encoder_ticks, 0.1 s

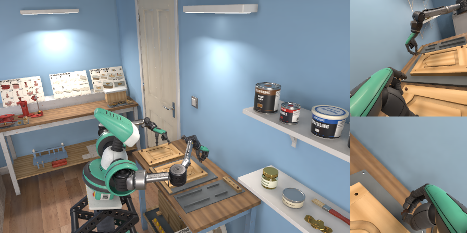R joints 106 21 -80 79 63 -71 42, 669 2 93, 0 0 -100, 96 29 0, 6, tips 15 37 124, 23 58 124, 6 57 125, -10 42 57, -22 41 52. L joints 137 95 -116 109 135 -55 -40, 495 305 108, 6 -41 -91, -68 65 -34, 72, tips 15 12 123, 15 -105 124, 6 -44 74, -10 -40 66, -21 -40 59. Torso joints 129. Base. Camera -81 -1460 1089, 33 86 -38, 93 -37 -2
3253,2290,1143,2948,2765,1235,2530,6,15,37,124,23,58,124,6,57,125,-10,42,57,-22,41,52,3602,3129,730,3286,3579,1426,1591,72,15,12,123,15,-105,124,6,-44,74,-10,-40,66,-21,-40,59,129,0,0,2048

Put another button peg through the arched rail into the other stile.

3261,2247,1127,2944,2762,1234,2558,0,14,43,122,23,57,124,6,52,123,-11,42,57,-21,40,53,3602,3130,730,3286,3579,1427,1590,71,15,11,123,15,-106,124,6,-44,74,-10,-40,66,-21,-40,59,129,0,0,2048
